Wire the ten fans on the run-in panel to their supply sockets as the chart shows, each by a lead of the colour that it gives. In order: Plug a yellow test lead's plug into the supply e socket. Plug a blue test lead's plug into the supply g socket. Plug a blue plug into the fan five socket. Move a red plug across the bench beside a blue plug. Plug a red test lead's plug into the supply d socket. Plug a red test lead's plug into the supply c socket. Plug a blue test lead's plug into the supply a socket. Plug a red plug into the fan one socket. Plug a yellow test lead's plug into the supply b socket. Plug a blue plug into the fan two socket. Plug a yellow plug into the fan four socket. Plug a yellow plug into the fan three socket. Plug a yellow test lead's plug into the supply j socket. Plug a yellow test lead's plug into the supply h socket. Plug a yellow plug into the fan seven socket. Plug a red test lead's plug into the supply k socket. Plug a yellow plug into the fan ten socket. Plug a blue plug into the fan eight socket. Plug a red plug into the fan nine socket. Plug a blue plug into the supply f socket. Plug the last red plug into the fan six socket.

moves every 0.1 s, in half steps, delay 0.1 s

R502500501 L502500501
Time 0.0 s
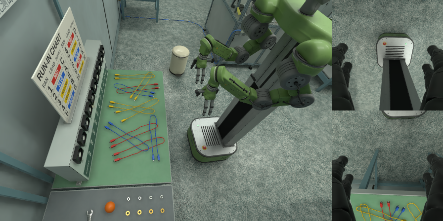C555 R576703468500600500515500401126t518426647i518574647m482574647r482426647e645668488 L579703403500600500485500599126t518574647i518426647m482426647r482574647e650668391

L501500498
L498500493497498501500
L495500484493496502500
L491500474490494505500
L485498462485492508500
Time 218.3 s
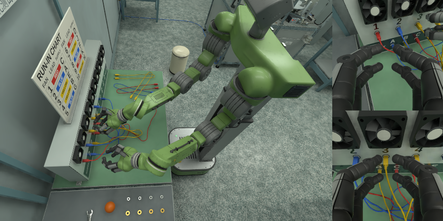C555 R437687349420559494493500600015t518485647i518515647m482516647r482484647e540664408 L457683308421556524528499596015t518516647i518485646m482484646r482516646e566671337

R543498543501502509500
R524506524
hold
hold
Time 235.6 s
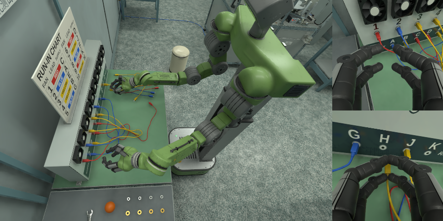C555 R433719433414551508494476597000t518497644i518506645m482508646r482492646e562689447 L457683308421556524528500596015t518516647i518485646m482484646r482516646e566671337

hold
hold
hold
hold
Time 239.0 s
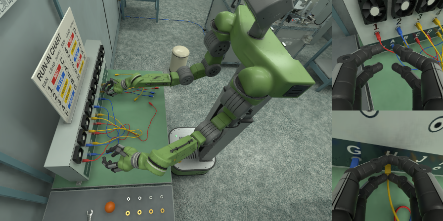C555 R422720431416554508493474596000t518497644i518506645m482508646r482492646e550686445 L456683308421556524528500596015t518516647i518485646m482484646r482516646e566671337

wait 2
Rt500525483i500462471m500459469r500541469
Rt500512493i500478487m500475485r500524485
Rt500494501i500501499m500499498r500501498
Rt500488502i500510501m500508500r500492500
Ri500510502m500509501r500491501
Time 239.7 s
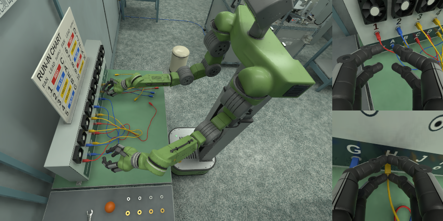C555 R422720431416554508493474596000t518491645i518507645m482509646r482491646e550686445 L457683308421556524528500596015t518516647i518485646m482484646r482516646e566671337

Rm500509501r500491501
Rm500504501r500496501
Rm500501500r500499500
R515490500m500499500r500501500
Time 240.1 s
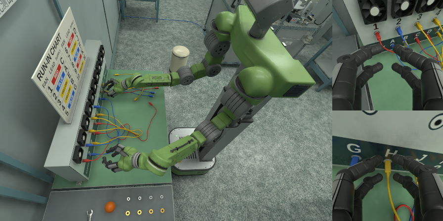C555 R423720431416554508493474596015t518484647i518515647m482517647r482483647e550686445 L457683308421556524528500596015t518516647i518485646m482484646r482516646e566671337

R540476500498500499500
R562452490487500500500
R569426476472502502500m500499500
R565416468466500500500
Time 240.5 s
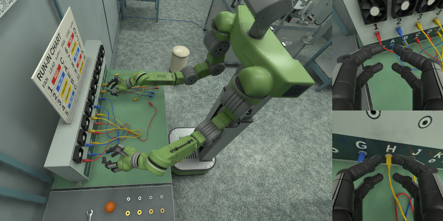C555 R433711429416554503494484599015t518484647i518515647m482516647r482484647e560685447 L457683308421556524528500596015t518516647i518485646m482484646r482516646e566671337

R552428470469500498500
R534452479477500499500
R514478490
hold
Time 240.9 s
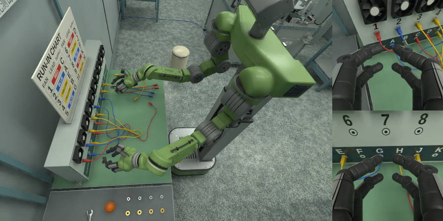C555 R441700424416554495494500600015t518484647i518515647m482516647r482484647e566683448 L457683308421556524528500596015t518516647i518485646m482484646r482516646e565671337

hold
hold
hold
hold
hold
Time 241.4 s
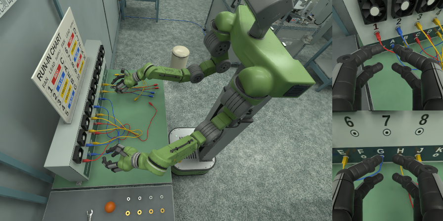C555 R441700424416555495493500600015t518484647i518515647m482516647r482484647e566683448 L457683308421556524528500596015t518516647i518485646m482484646r482516646e566671337

R501498503
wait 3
R500510506502486494500
R499524510504472489500
R499534516502458486500
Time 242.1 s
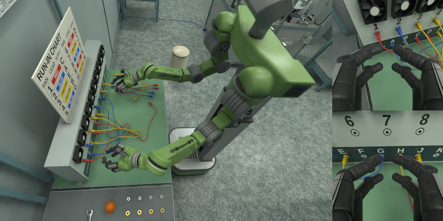C555 R441701424418556492490499599015t518484647i518515647m482515647r482484647e565683448 L457683308421556524528500596015t518516647i518485646m482484646r482516646e566671337

R498540518500448485500
R498540518499442489500
R498538518498440493500
R500536519494440498500
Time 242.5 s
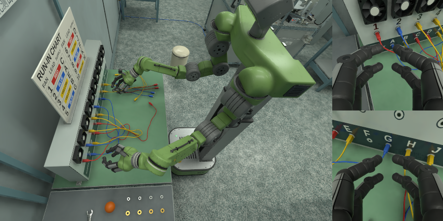C555 R440711426433564462452501588015t518484647i518515647m482515647r482484647e557682453 L457683308421556524528500596015t518516647i518485646m482484646r482516646e566671337

R502534520491438503500
R505534518487440508500
R513534519484444512500
R548532522483454513500
